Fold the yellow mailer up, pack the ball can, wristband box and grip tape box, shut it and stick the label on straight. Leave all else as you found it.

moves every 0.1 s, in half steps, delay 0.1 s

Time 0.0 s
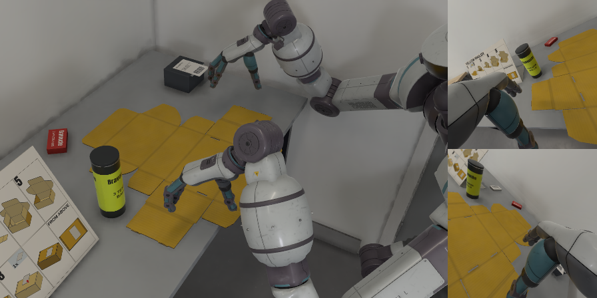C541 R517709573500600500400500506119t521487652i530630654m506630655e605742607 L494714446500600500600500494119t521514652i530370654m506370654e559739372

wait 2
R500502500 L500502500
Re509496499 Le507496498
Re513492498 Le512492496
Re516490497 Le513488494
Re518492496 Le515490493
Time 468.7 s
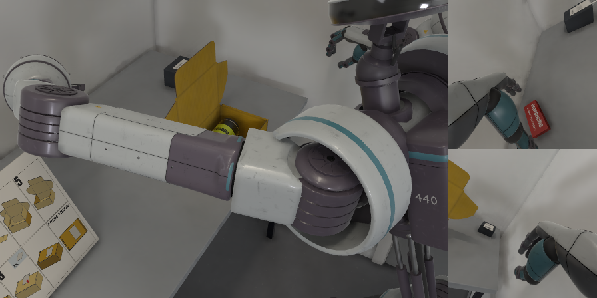C541 R602698600463586536438449560031t521532653i530584655m506584654e710590519 L379726543487599497521500402119t521517650i530368652m505367653e428633419

Le512456526
Le512462526
Le514460526
Le514466526
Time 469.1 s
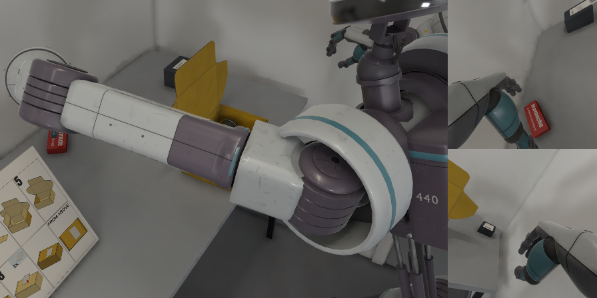C541 R602698600463586536438449560031t521532653i530584655m506584654e710590519 L379726543487599498521500402119t521517650i530368652m505367653e430624424

Le514468526
Le515470524
Le516474525
Le515476523
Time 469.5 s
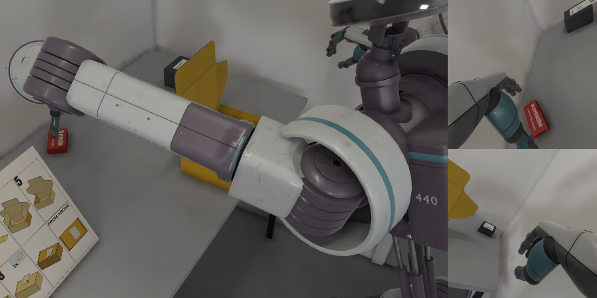C541 R602698600463586536438449560031t521532653i530584655m506584654e710591519 L380726543487599497521500402119t521517650i530368652m505367653e433617430

hold
hold
hold
hold
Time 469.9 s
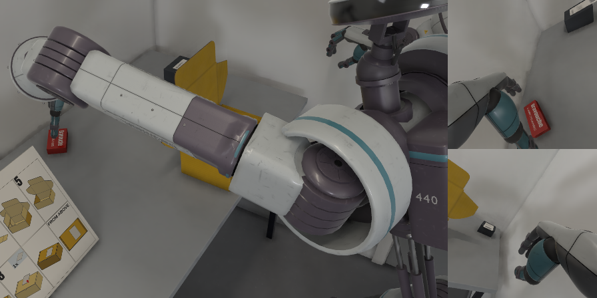C541 R602698600463586536438449560031t521532653i530584655m506584654e710591519 L379726543487599497521500402119t521517650i530368652m505367653e435614433

hold
L494518506501502498500
L487538512501502496500e488568498
L481552510500500494500
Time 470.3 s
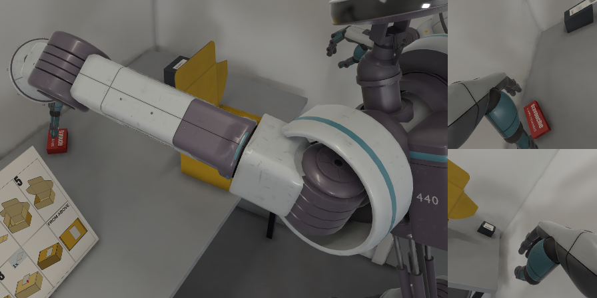C541 R602698600463586536438449560031t521532653i530584655m506584654e710590519 L379728544488599497520500402119t521517650i530368652m505367653e435616433

L481546510502500494500e492578497
L489548507e494574494
L493546502501500498500
L497540501e499556497
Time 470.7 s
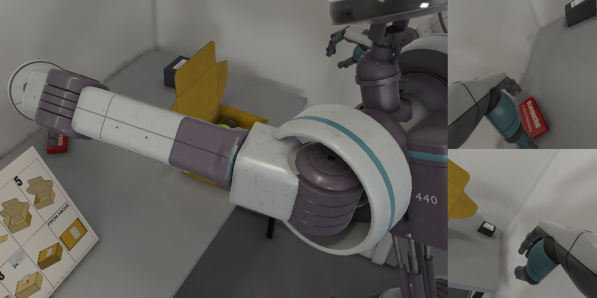C541 R602698600463586536438449560031t521532653i530584655m506584654e710590519 L376739546491600498520500402119t521517650i530368652m505367653e433634432

L499538502
L498528499
hold
hold
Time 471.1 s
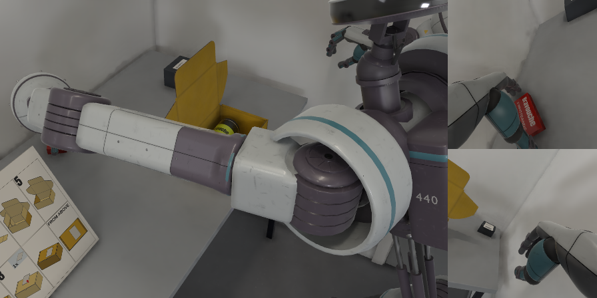C541 R602698600463586536438449560031t521532653i530584655m506584654e710590519 L375745546492600498520500402119t521517650i530368652m505367653e434643432

hold
hold
hold
L498500499
hold
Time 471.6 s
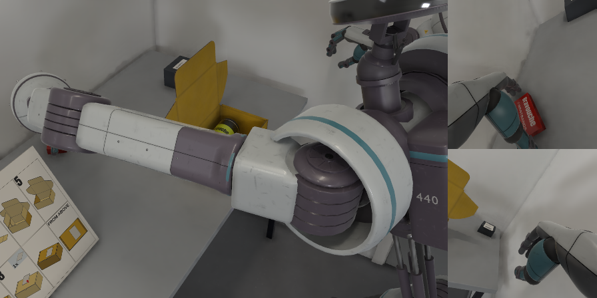C541 R602698600463586536438449560031t521532653i530584655m506584654e710590519 L376745546491600498520500402119t521517650i530368652m505367653e434643432

hold
L501500498
hold
hold
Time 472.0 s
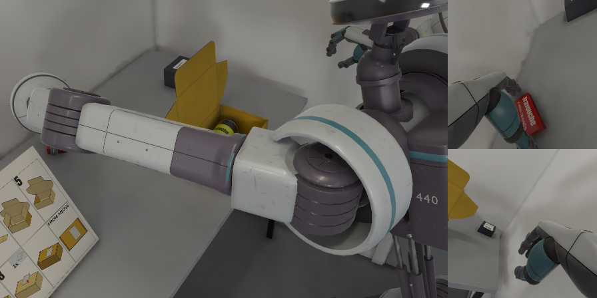C541 R602698600463586536438449560031t521532653i530584655m506584654e710590519 L375745546491600498520500402119t521517650i530368652m505367653e433643432

L499510502t500497502i500502502m500503502
L499518504t500495502i500503502m500504502
L501516503i500504502m500505501
L499504502t500496501i500504501m500505500
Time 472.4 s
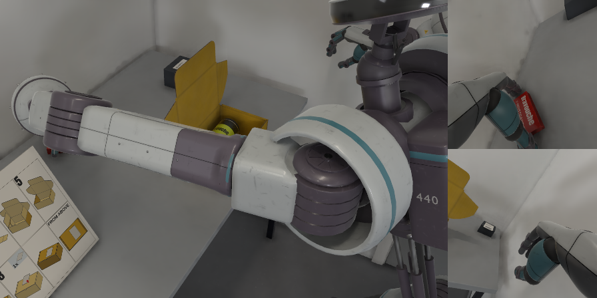C541 R602698600463586536438449560031t521532653i530584655m506584654e710590519 L375748546492600498520499402119t521513652i530369653m506370654e434645433

Lt500498501i500504501m500505500
Li500504500m500506500
Lt500497501i500506500m500506500
Lt500493500i500506500m500505500
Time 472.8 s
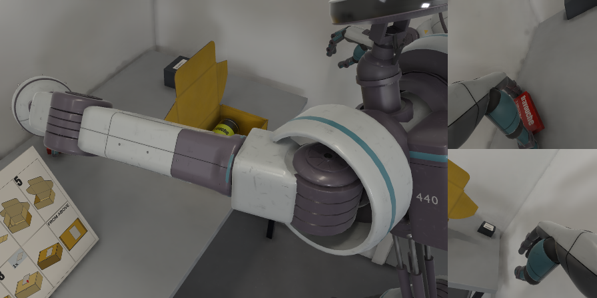C541 R602698600463586536438449560031t521532653i530584655m506584654e710590519 L375748546491600498520500402114t521511653i530376654m506377654e434645433

Lt500494500i500506500m500506500
Lt500496500i500506500m500505500
Lt500495500i500506500m500505500
Lt500494500i500506500m500505500
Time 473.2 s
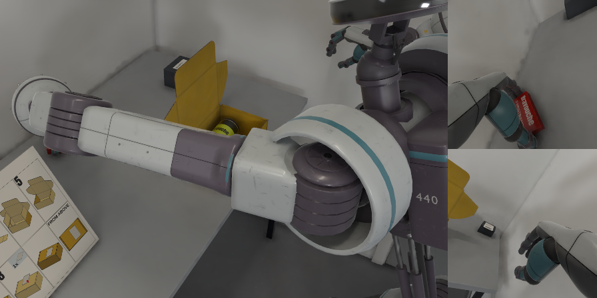C541 R602698600463586536438449560031t521532653i530584655m506584654e710590519 L375748546491600498520500402100t521504653i530384654m506383654e434645433

Lt500499500i500501500m500505500
Lt500497501i500503501m500501501
L499496502t500489502i500507501m500502500
L499490502t500481502i500511501m500504500
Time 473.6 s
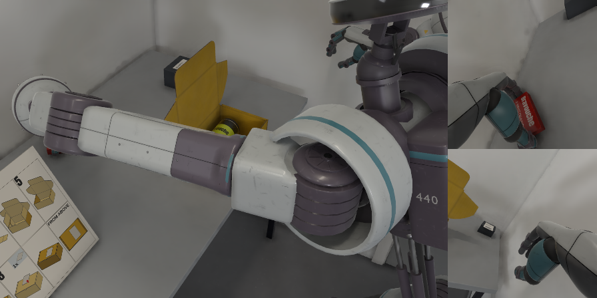C541 R602698600463586536438449560031t521532653i530584655m506584654e710590519 L375748546491600498520500402097t521503653i529386655m506386655e434645433

L500484500t500481501i500511500m500505499
L503478497m500506500
L503474497i500512501
L503482497t501484501i500512501
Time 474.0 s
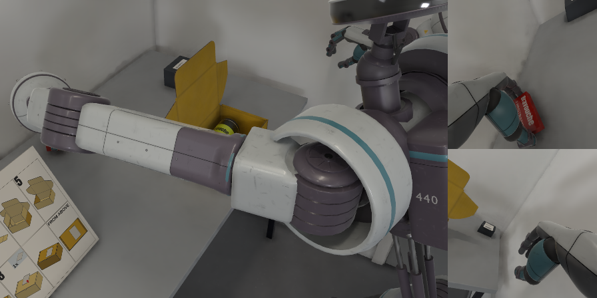C541 R602698600463586536438449560031t521532653i530584655m506584654e710590519 L376744546491600498520500402094t521500654i530387654m506386654e433643432

hold
hold
hold
L510462489500496500500e487462472
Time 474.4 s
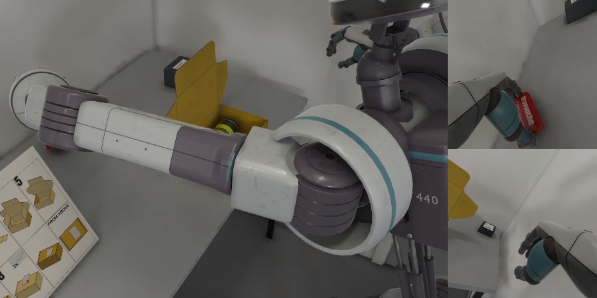C541 R602698600463586536438449560031t521532653i530584655m506584654e710591519 L376743546491600498520500402094t521500654i530387655m506386655e433641431

L522424474499492502500e476426444
L530406464501490504500e476414432
L538418461499488504500e482432432
L538428461497488501500e484446433
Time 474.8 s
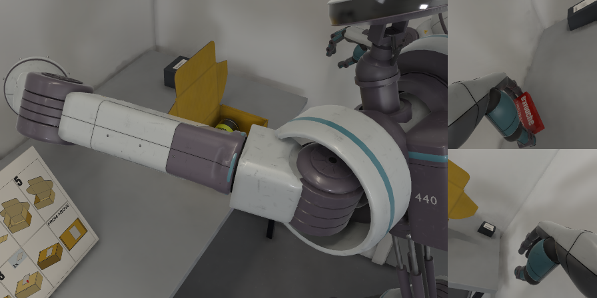C541 R602698600463586536438448559031t521532653i530584655m506584654e710591519 L381728540489599498526501403094t521500654i530387655m506386655e429628422

L538442459497486501500e487460431
L543450452497484501500e485480424
L546440451499482504500e488480423
L552456438497482503500
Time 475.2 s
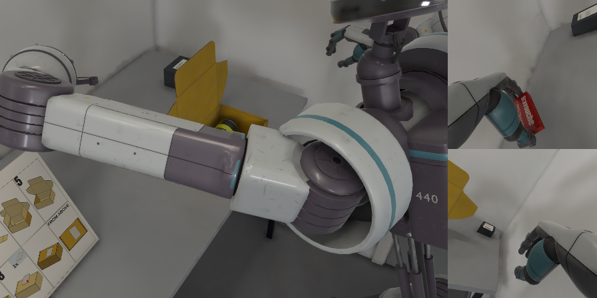C541 R602698601463586536438449559031t521532653i530584655m506584654e710590519 L389715531487599496537501407094t521500654i530387655m506386655e426619406

L554452439497482503500
L559452443497482501500e502460443
L565462443496482501500
L569466446495482502500
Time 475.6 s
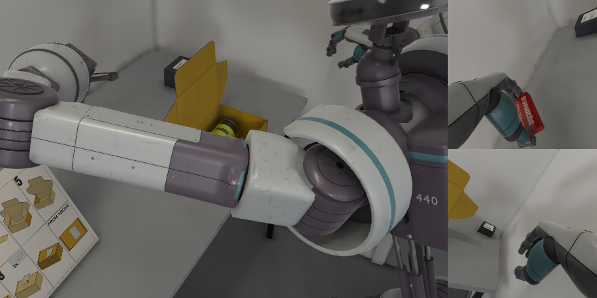C541 R602698600463586536438449559031t521532653i530584655m506584654e710591519 L401705518485599493549501413094t521500654i530387655m506386655e425613391

L570468447495480502500e506472466
L573468450495482502500
L577470451494482500500e507470481
L580470455494482500500
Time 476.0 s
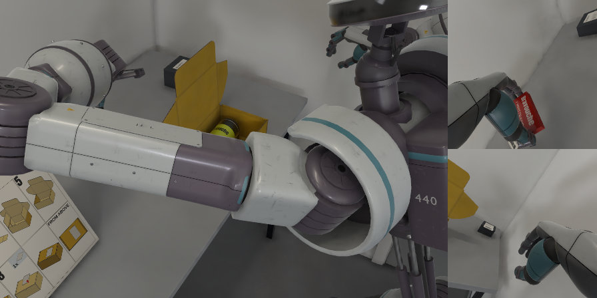C541 R602698600463586536438449560031t521532653i530584655m506584654e710591519 L416698506484598490560502420094t521500654i530387655m506386655e425608383

L580470455493482502500
L581478453493482502500e507474498
L580474455495482502500
L583476454493484502500e509470512
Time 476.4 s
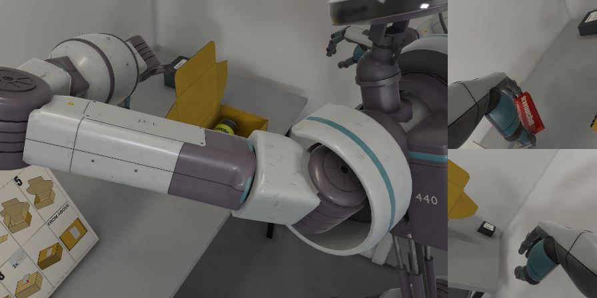C541 R602698600463586536438449560031t521532653i530584655m506584654e710591519 L433692497484598486570501429094t521500654i530387655m506386655e427602380

L583478454494484500500
L580484457494482500500e509470522
L574490461493482502500
L569492468
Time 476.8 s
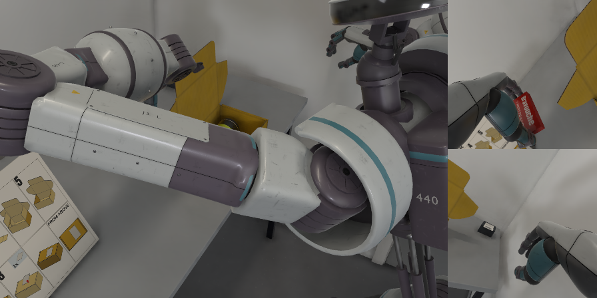C541 R602698600463586536438449560031t521532653i530584655m506584654e710591519 L450687487484597483579502438094t521500654i530387655m506386655e428597382

L570500477e507482532
L579506495496506499500
L587508517497514497500
L594510540497516497500e513488592
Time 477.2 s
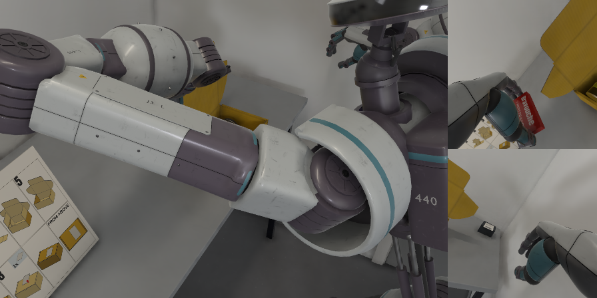C541 R602698600463586536438449560031t521532653i530584655m506584654e710591519 L466687483484597482578501438094t521500654i530387655m506386655e430593389

L597516554499516497500
L592516563501518498500e524494609
L584516562501518496500
L569514555501520496500e521502576
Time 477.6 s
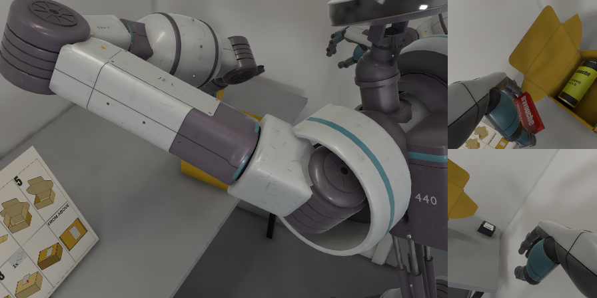C541 R602698600464586536438449560031t521532653i530584655m506584654e710590519 L486690495482597484570501428094t521500654i530387655m506386655e434592411

L554514545501522496500
L541514540502526494500
L533518538502530494500e500516517
L529520536504532495500
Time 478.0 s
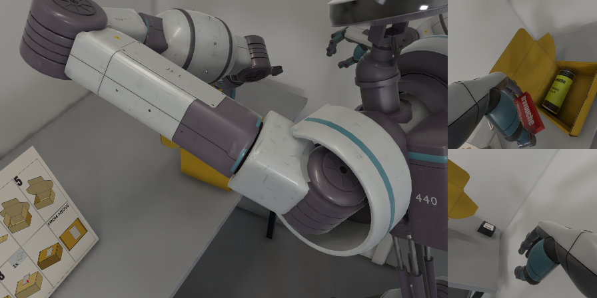C541 R602698600463586536438449560031t521532653i530584655m506584654e710590519 L498693505482598487556499417094t521500654i530387655m506386655e438593424

L527518537504532495500
L526520535502530494500
L524518532502530494500e498516506
L523518530504530495500
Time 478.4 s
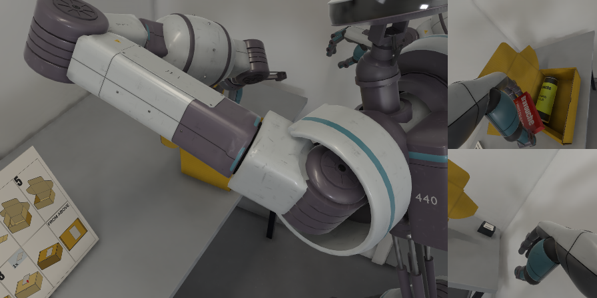C541 R602698600463586536438449560031t521532653i530584655m506584654e710591519 L504697513483598492536499407094t521500654i530387655m506386655e438597427

L521518529503532497500
L519520528501532496500
L518522528502530494500e492520499
L516522525502530494500
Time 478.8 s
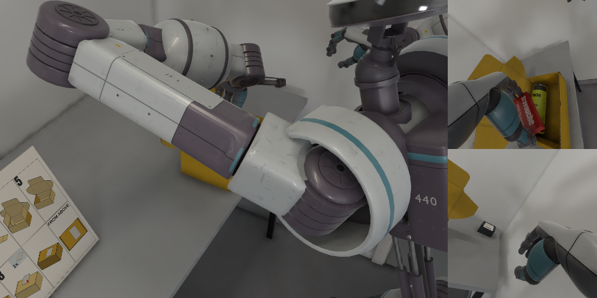C541 R602698600463586536438449560031t521532653i530584655m506584654e710591518 L509701519484599496514499401094t521500654i530387655m506386655e437601429

L515522523502530494500
L512526519502530494500
L512524519502530494500e496512499
L513526517499532496500
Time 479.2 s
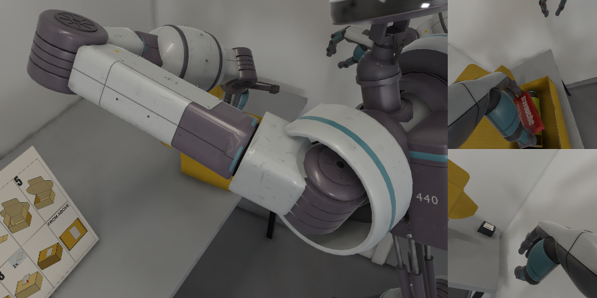C541 R602698600463586536438449560031t521532653i530584655m506584654e710591519 L513706525487599501491499400094t521500654i530387655m506386655e436605430

L510524519499532496500
L511526517499530496500
L510526514499530496500
L509528512499530496500
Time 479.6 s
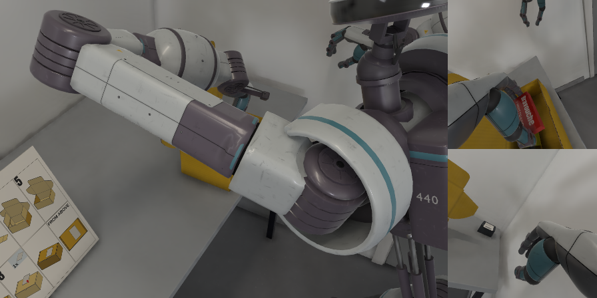C541 R602698600463586536438449560031t521532653i530584655m506584654e710590519 L516712528489599503469499405094t521500654i530387655m506386655e437606432

L507526509499528496500e508492513
L504516506499516496500
L502504501501506498500
hold
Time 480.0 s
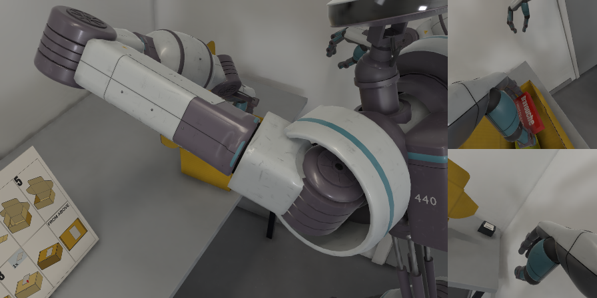C541 R602698600463586536438449560031t521532653i530584655m506584654e710591519 L518716530492600504454500411094t521500654i530387655m506386655e438605435

hold
hold
hold
L500522500
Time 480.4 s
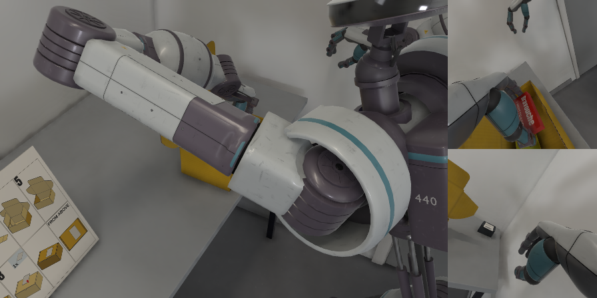C541 R602698600463586536438449560031t521532653i530584655m506584654e710591519 L518716530492600504453500411094t521500654i530387655m506386655e438605434

L503542499
L503552499e494546511
L500550500
L503550499
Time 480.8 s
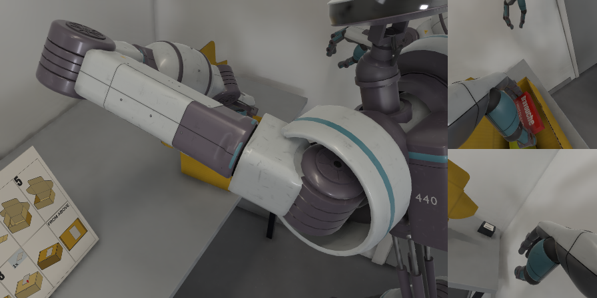C541 R602698600463586536438449559031t521532653i530584655m506584654e710591519 L518724530492600504454500411094t521500654i530387655m506386655e437612436

L503552497
L500546500
L498548499e498542506
L498548499
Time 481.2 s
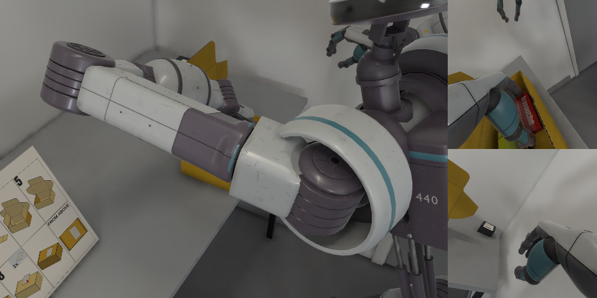C541 R602698600463586536438449560031t521532653i530584655m506584654e710590519 L518735530492600504454500411094t521500654i530387655m506386655e436622437

L497544501
L498528499
hold
hold
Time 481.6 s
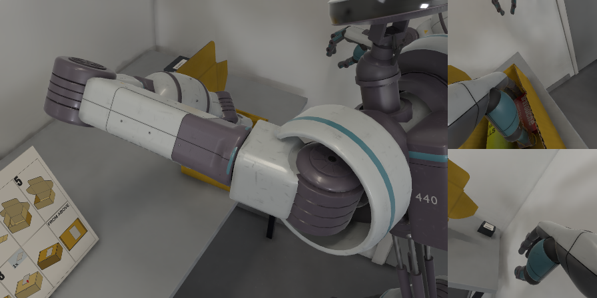C541 R602698600463586536438449560031t521532653i530584655m506584654e710590519 L518743530492600504454500411094t521500654i530387655m506386655e436630438

hold
L500500500
hold
L500504500
L500506500
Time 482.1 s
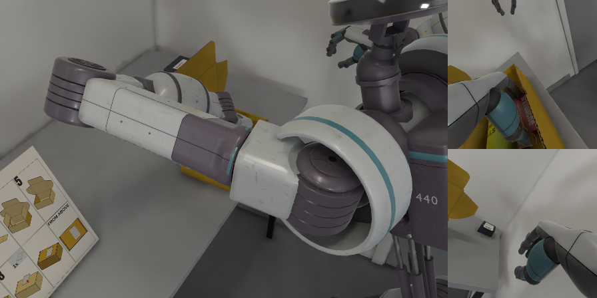C541 R602698600463586536438449560031t521532653i530584655m506584654e710590519 L518743530492600504454500411094t521500654i530387655m506386655e436630438

L500508500
L500510500
L500510500
L500510500
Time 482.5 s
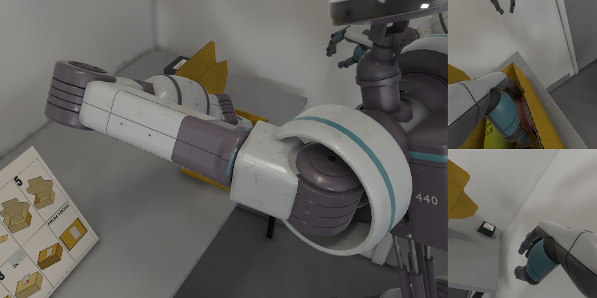C541 R602698600463586536438449560031t521532653i530584655m506584654e710590519 L518745529492600504454500411094t521500654i530387655m506386655e436632438

L500510500
L500510500
L500508500
hold
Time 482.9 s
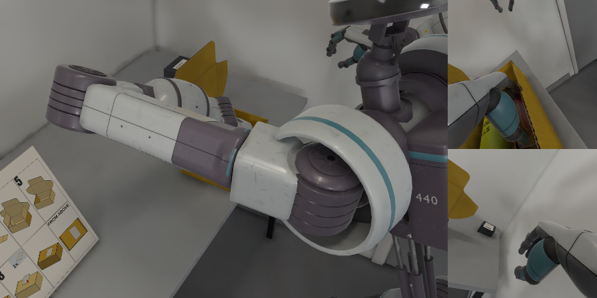C541 R602698600463586536438449560031t521532653i530584655m506584654e710590519 L518747529492600504454500411094t521500654i530387655m506386655e436634438

L500500500
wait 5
Lt501484501i499511500
Lt501493501i499505500m500502500
Lt500501500i501500500m500499500
Li500499500
Lm500499500
Lt499500500i500499500m500499500
Lt500501500i500498500m500498500
Lt500505500i500494500m500494500
Lt500508499i500491500m500492500
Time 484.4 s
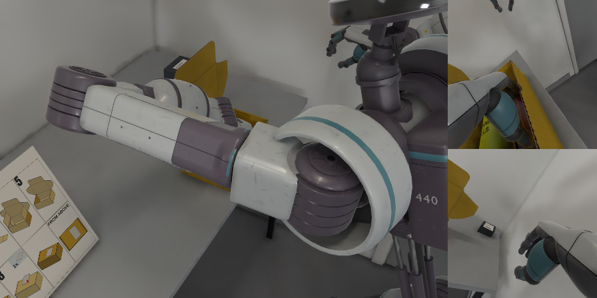C541 R602698600463586536438449560031t521532653i530584655m506584654e710590519 L518747529492600504454500411099t521503653i530384654m506384655e436635438

Lt500505500i500493500
hold
Lt500499500
hold
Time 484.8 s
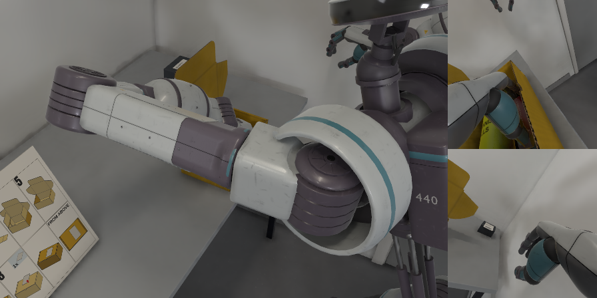C541 R602698600463586536438449560031t521532653i530584655m506584654e710590519 L518747529492600504454500411114t521510653i530375654m505376655e436635438

hold
hold
L500494500
L498482499
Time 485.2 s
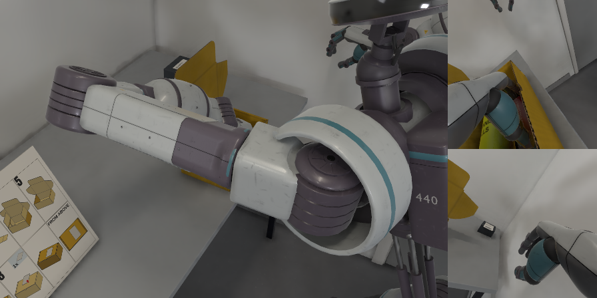C541 R602698600463586536438449560031t521532653i530584655m506584654e710590519 L518747529492600504454500411113t521509653i530375655m505376655e436635438

L500462500
L503442499
L503422499e504426495
L500406500
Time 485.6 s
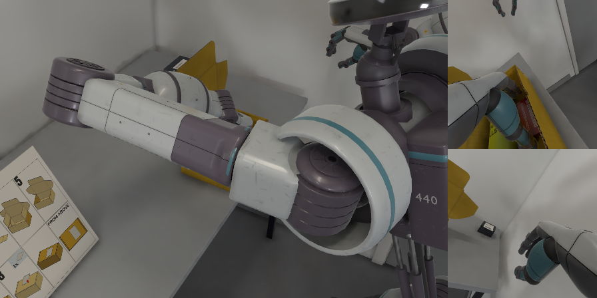C541 R602698600463586536438449560031t521532653i530584655m506584654e710591519 L518739529492600504454500411113t521509653i530375655m506376655e436628437

L500404500
L501414498498498499500e510416489
L499430497498490499500
L495448496499478502500
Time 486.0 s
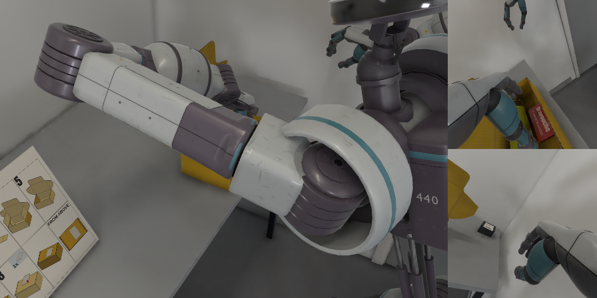C541 R602698600463586536438449560031t521532653i530584655m506584654e710591519 L518720529492600504454500411113t521509653i530375655m506376655e437610434

L492458493501470504500
L487468489501468504500
L485472484501468504500e498492489
L483474483501468504500
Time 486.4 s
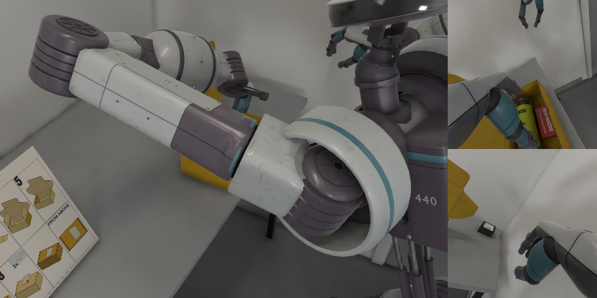C541 R602698600463586536438449560031t521532653i530584655m506584654e710591519 L516710527490599502472500404113t521509653i530375655m506376655e436608431

L483474481501468504500
L485480477501468504500
L484474479501468504500e504480499
L482476479498468506500
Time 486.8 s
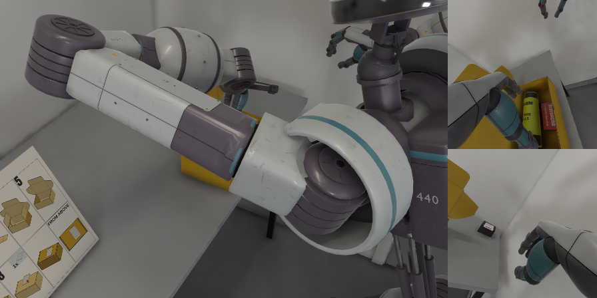C541 R602698600463586536438449560031t521532653i530584655m506584654e710591519 L512705523487599500496500400113t521509653i530375655m506376655e435606428

L479476475498468506500
L478472473498470506500
L477476470496470505500
L476480468496468505500e507476498
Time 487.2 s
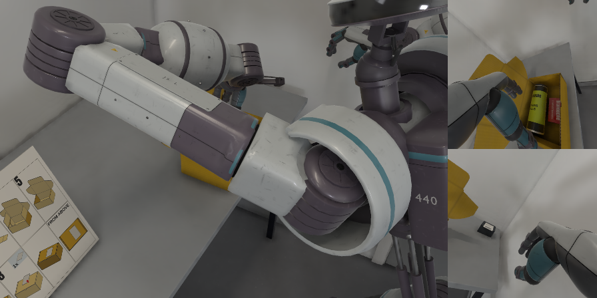C541 R602698600463586536438449560031t521532653i530584655m506584654e710591519 L508699518485599497520500402113t521509653i530375655m506376655e436602427

L474482465498468506500
L472480464498468506500e503474491
L469482463496468505500
L467482462496468505500
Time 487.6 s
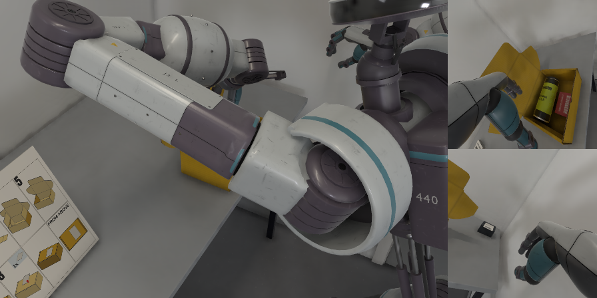C541 R602698600463586536438449560031t521532653i530584655m506584654e710591519 L502695510483598492542500409113t521509653i530375655m506376655e437598425

L465482462496470505500e503478486
L465484462496470505500
L462486463496472505500
L457492461496476505500e496490471
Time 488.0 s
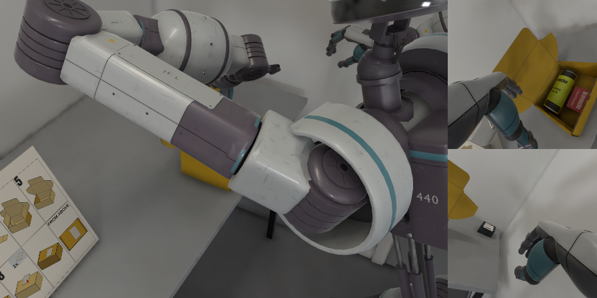C541 R602697600463586536438448559031t521532653i530584655m506584654e710590519 L494690502483598487562500422113t521509653i530375655m506376655e436593421

L448486462496480505500
L441486457496480505500
L434482459496480505500e490488445
L432490458496480505500
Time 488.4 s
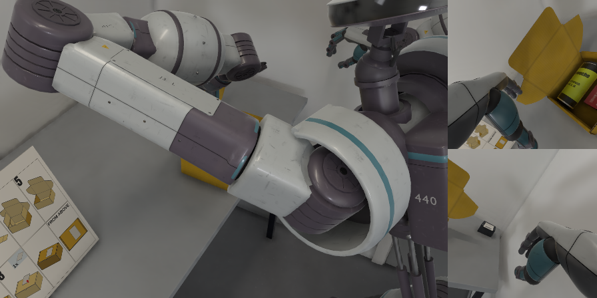C541 R602698600463586536438449560031t521532653i530584655m506584654e710591518 L484688494483597482574501433113t521509653i530375655m506376655e434592412

L432492465496480505500
L430496470496480505500e493500455
L429494478496480505500
L430496481495480507500
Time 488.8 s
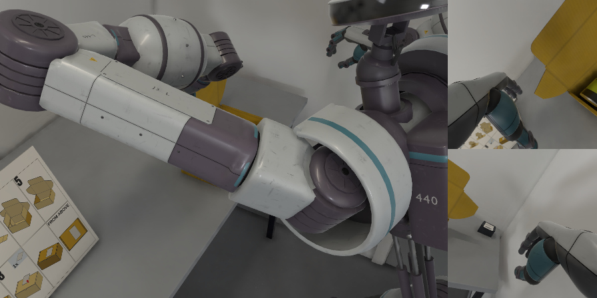C541 R602698600463586536438449560031t521532653i530584655m506584654e710591519 L469686486484596477583501445113t521509653i530375655m506376655e432592400

L435500487495482507500
L437502492495484509500e500498494
L439506499493484512500
L438510507493484512500
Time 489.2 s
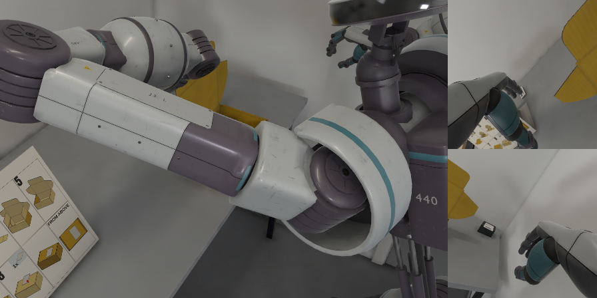C541 R602698600463586536438449559031t521532653i530584655m506584654e710591519 L454686482483594472590503457113t521509653i530375655m506376655e431593395

L436516511491484512500
L434516512491486512500e501504526
L432518511491486512500
L431520513493484512500
